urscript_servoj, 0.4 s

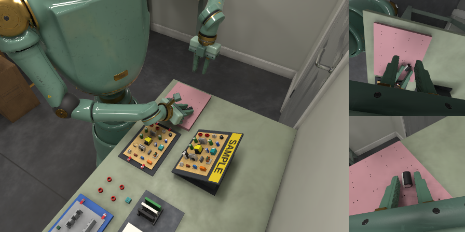R joints 18 0 -50 82 71 -55 137, 337 178 833, 4 86 -50, 100 -4 0, 27. L joints 4 74 -20 141 97 -96 12, 277 289 951, 4 -17 -98, 94 34 -2, 30. Torso joints 386. Base. Camera 779 -275 1585, -47 40 -79, 64 77 1
servoj([0.3060, -0.0055, -0.8732, 1.4258, 1.2336, -0.9612, 2.3958]) # right
rq_move(192) # right
servoj([0.0628, 1.2950, -0.3446, 2.4577, 1.6931, -1.6822, 0.2163]) # left
rq_move(186) # left
set_torso([0.386])
set_base([0.000, 0.000, 0.0000])

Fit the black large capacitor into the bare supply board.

servoj([0.3069, -0.0065, -0.8730, 1.4237, 1.2340, -0.9616, 2.3960]) # right
rq_move(209) # right
